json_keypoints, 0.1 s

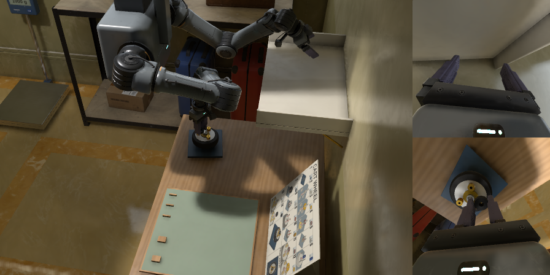R 223 27 121, 0 0 -100, -52 -85 0, 30. L 662 244 462, 59 38 -71, -22 92 31, 94. Base. Camera 529 -1406 1459, -14 71 -69, 98 18 -2
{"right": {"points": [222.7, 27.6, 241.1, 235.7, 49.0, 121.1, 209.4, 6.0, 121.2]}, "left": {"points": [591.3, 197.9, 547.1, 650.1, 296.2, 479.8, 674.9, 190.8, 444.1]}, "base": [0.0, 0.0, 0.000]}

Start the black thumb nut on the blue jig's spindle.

{"right": {"points": [221.0, 50.2, 242.7, 231.3, 67.5, 122.7, 210.3, 33.3, 122.7]}, "left": {"points": [591.3, 198.0, 547.4, 650.1, 296.2, 480.0, 674.9, 190.8, 444.4]}, "base": [0.0, 0.1, 0.000]}
